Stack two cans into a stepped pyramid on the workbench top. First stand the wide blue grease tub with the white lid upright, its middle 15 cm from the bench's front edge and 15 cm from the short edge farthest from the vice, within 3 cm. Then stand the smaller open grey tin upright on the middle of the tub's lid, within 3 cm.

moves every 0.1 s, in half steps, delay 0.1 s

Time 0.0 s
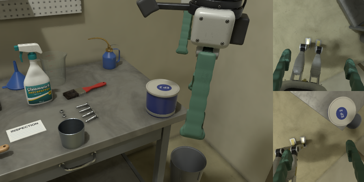C531 R543569439500600500528500596124e616481443 L527560335500600500528500596124e519469260

hold
R501508503499500502500e508502501
R505520510500498506500e521504501
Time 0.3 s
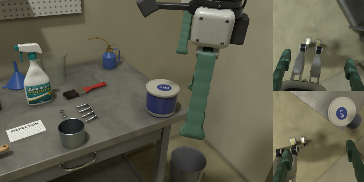C531 R543570439499600500528500596124e617481443 L527560335500600500528500596124e519469260

R511542523502496513500
R516566538503496520500
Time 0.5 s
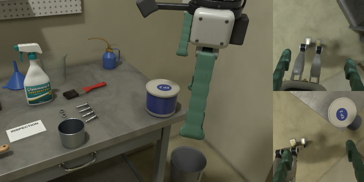C531 R544574441495600500527501596124e621484445 L527560335500600500528500596124e519469260

R518576538503494522500
R516566533503494520500e565588544
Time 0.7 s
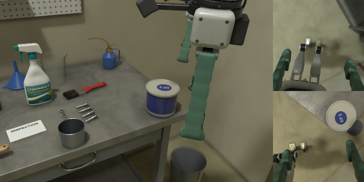C531 R546580444489599501526502597124e625488448 L527560335500600500528500596124e519469260

R512556527504496518500e557576531
R511554523503496516500e554558515
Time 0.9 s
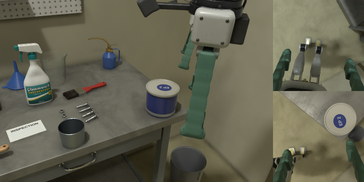C531 R548589449480598502523503597124e635503455 L528560336500600500528500596124e519469260

R512554521503496516500e553534500
R513552524503496516500e553518489
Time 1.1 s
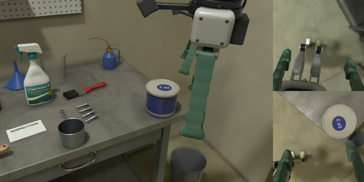C531 R549595451474597502521504598124e641507455 L527560335500600500528500596124e519469260

R512550526505496517500e550512486
R512552526505498517500e543500481
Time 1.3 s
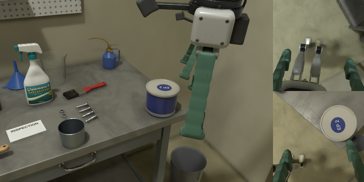C531 R550599453470595502519504598124e644508455 L527560335500600500528500596124e519469260

R514554526505498517500e537482475
R517562531504496518500e526474473
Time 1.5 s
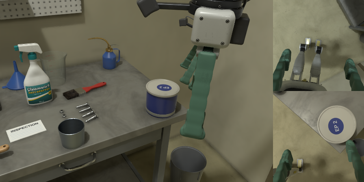C531 R551605456464593503518504598124e648508453 L527560336500600500528500596124e519469260

R516566533503496520500e518476479
R517568536505496523500e508486488
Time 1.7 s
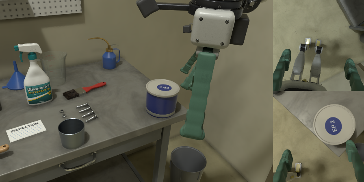C531 R553613460456590504516504599124e652505449 L527560335500600500528500596124e519469260

R521572537507494524500
R521574542507496524500
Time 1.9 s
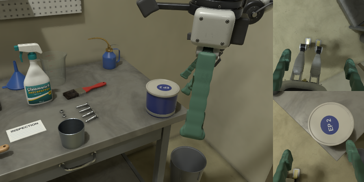C531 R555621464448585505513503599124e653506449 L527560335500600500528500596124e519469260

R519580541506496525500
R520582539508494526500
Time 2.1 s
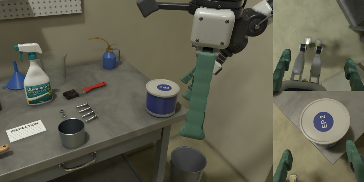C531 R557630468441580505512502599124e654512451 L527560335500600500528500596124e519469260

R517564531507496522500
R512540521504498514500
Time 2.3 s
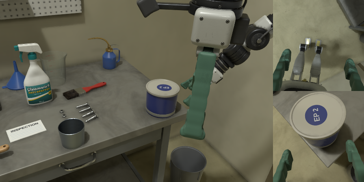C531 R559637471434575506510501600124e654517454 L527560336500600500528500596124e519469260

R505520510
hold
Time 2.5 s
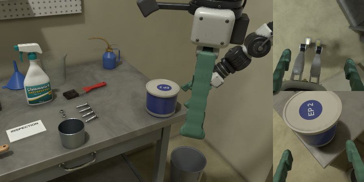C531 R559640473432573506509501600124e654520455 L527560336500600500528500596124e519469260

hold
hold
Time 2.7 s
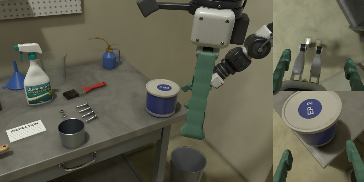C531 R559640473432573506509500600124e654520455 L527560335500600500528500596124e519469260

R491508501
R478520503
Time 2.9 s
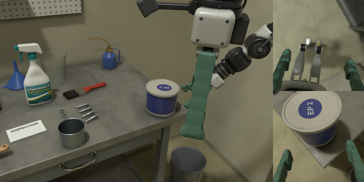C531 R559640473432573506509500600124e654520455 L527560335500600500528500596124e519469260

R458532504
R443540505
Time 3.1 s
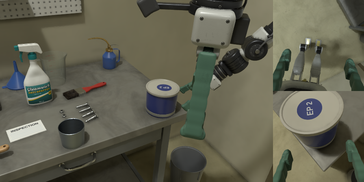C531 R555643473432573506509500600124e651524458 L527560335500600500528500596124e519469260

R443536505
R450524504
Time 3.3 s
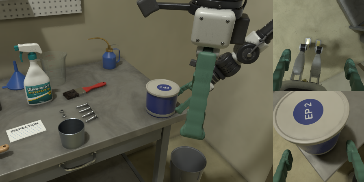C531 R548648474432573506509501600124e647530460 L527560336500600500528500596124e519469260

R461512503
R470504502
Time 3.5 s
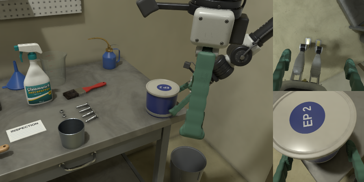C531 R544649474432573506509501600124e645534462 L527560335500600500528500596124e519469260

R478502503
R484502503502500501487
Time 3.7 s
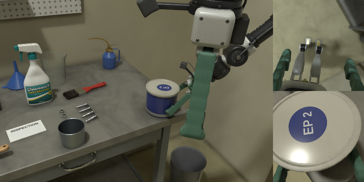C531 R542649474432573506509500600124e645535462 L527560335500600500528500596124e519469260

R489502502
R491502501500500500500
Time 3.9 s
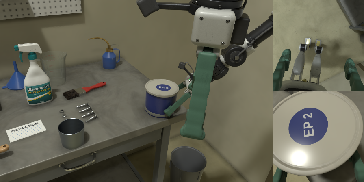C531 R540650475432573506509500600124e644536463 L527560335500600500528500596124e519469260

hold
hold
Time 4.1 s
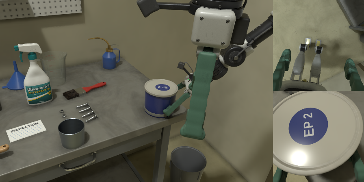C531 R540650475432573506509500600123e644536463 L527560335500600500528500596124e519469260

hold
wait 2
R494500504
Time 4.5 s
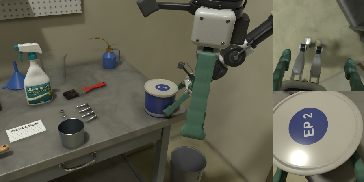C531 R540650475432573506509500600123e643536463 L527560335500600500528500596124e519469260

R486500510
R474500520
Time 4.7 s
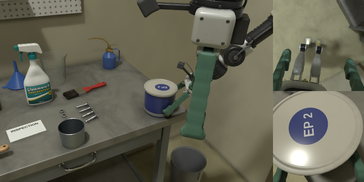C531 R538650476432573506509500600122e643537463 L528560335500600500528500596124e519469260

R463500527
R452500534
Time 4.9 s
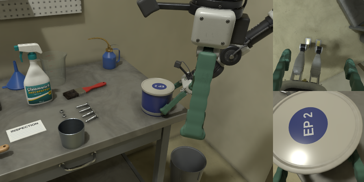C531 R536649478432573506509500600122e642538463 L527560335500600500528500596124e519469260

R447500536
R452500534
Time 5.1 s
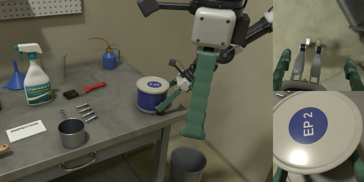C531 R529650482432573506509500600122e638543465 L528560335500600500528500596124e519469260

R462500529500502500514
R474500520
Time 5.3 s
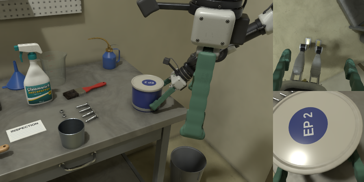C531 R525650485433574506509500600122e636546466 L527560335500600500528500596124e519469260

R485500512
R492500506
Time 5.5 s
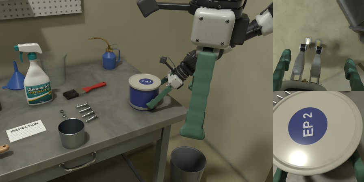C531 R523650487433574506509500600124e635547466 L527560335500600500528500596124e519469260

hold
hold
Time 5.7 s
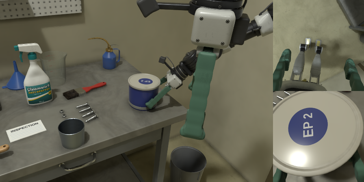C531 R522650487432573506509500600124e635547466 L527560335500600500528500596124e519469260

hold
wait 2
R515494499
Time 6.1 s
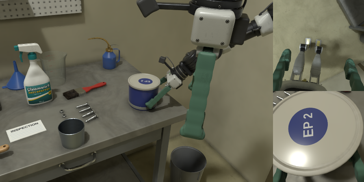C531 R522650487432573506509500600124e635547466 L527560335500600500528500596124e519469260

R535486497
R564476493
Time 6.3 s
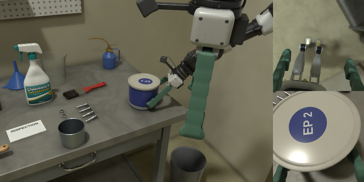C531 R526648487432573507510500600124e637544465 L527560336500600500528500596124e519469260

R587466488499498502500
R593452476499496502500e561420471
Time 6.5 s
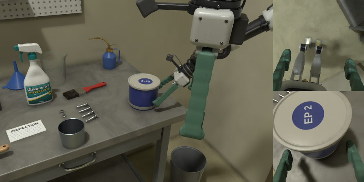C531 R535645486432573507510500600124e642537463 L527560335500600500528500596124e519469260

R580438458500494500500
R543428439500492500500
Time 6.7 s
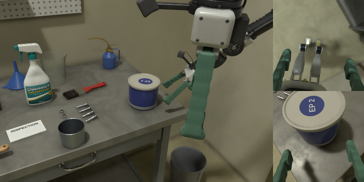C531 R542640483432573506508500600124e646532461 L527560335500600500528500596124e519469260

R505426421498490499500
R473424414498490499500
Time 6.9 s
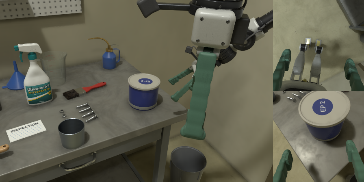C531 R545630473432573504505500600124e653521456 L528560335500600500528500596124e519469260

R454432414498490499500
R435450415498488499500
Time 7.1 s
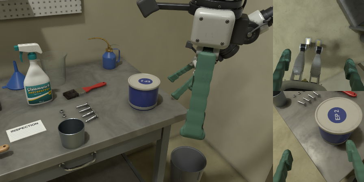C531 R541622464432573501502500600124e654519455 L527560335500600500528500596124e519468260

R418468420500488500500
R405486428499488502500
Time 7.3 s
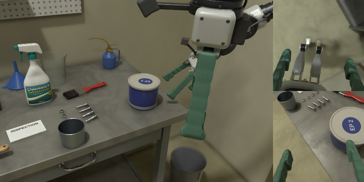C531 R532618455432573498497500600124e650522457 L528560335500600500528500596124e519468260

R396496435499488502500
R395504444500488500500
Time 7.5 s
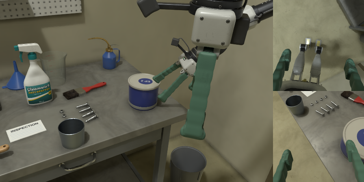C531 R524618450432573496494500600124e647526460 L527560335500600500528500596124e519468260

R395508448500490500500
R397512451499490502500
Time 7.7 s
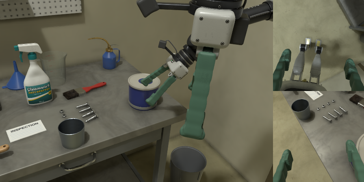C531 R510619443432573492489500599124e634543466 L527560335500600500528500596124e519468260

R398516453499490502500
R395522454500492500500
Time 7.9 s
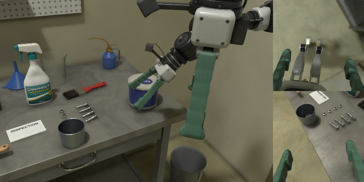C531 R499621438432572489485500599124e623555467 L527560335500600500528500596124e519468260

R391522455500492500500
R394522458502492501500e387572483
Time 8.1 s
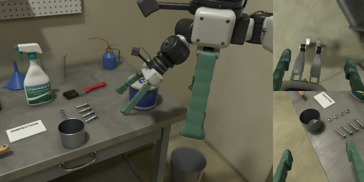C531 R487623433432572487481501598124e610566466 L527560335500600500528500596124e519468260

R403522462502494501500
R426516470
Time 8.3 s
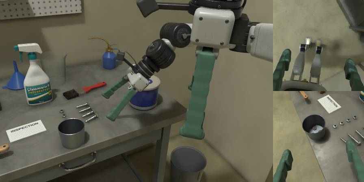C531 R476626428433572485478500598124e599572464 L527560335500600500528500596124e519469260

R452510481
R478506490499500502500
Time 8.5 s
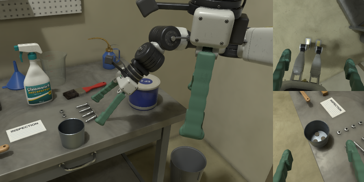C531 R470627426433572485478500598124e593575462 L527560335500600500528500596124e519469260

hold
hold
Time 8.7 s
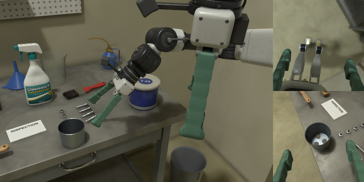C531 R469627425432572484478500598124e592576462 L527560335500600500528500596124e519469260

hold
R500500500
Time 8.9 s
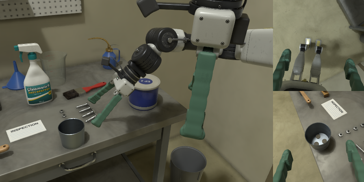C531 R470627426432572485478500598124e592576462 L527560335500600500528500596124e519469260

hold
R496504499
R488514498
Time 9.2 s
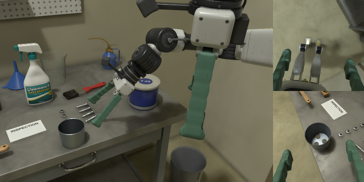C531 R469627426432572485478500598124e592576462 L527560335500600500528500596124e519469260

R476528496
R461546490
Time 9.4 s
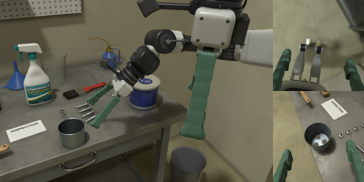C531 R467630425432572484478500598124e590578461 L528560335500600500528500596124e519469260

R448558486
R443564486
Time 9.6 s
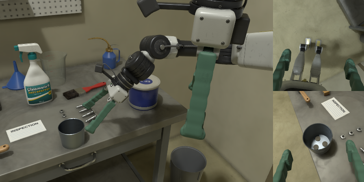C531 R461636424432572484478501598124e585582458 L527560335500600500528500596124e519469260

R447562488e454530473
R455554488
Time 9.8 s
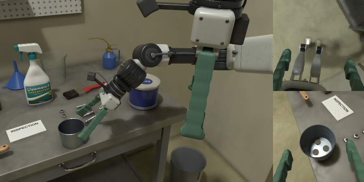C531 R455643422433572484478501598124e580585455 L527560335500600500528500596124e519469260

R465540492502500501460
R477524494502500501460
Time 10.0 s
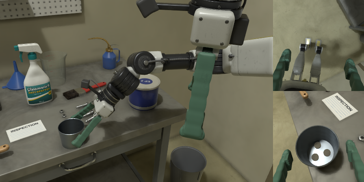C531 R452647422432572484478501598124e578587454 L527560335500600500528500596124e519469260

R486514497502502501460
hold
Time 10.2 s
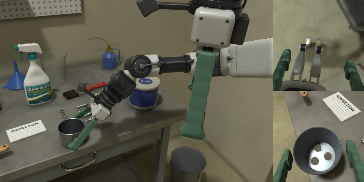C531 R450649421432572485478500598120e575588452 L527560335500600500528500596124e519469260

R500500500500500500466
hold
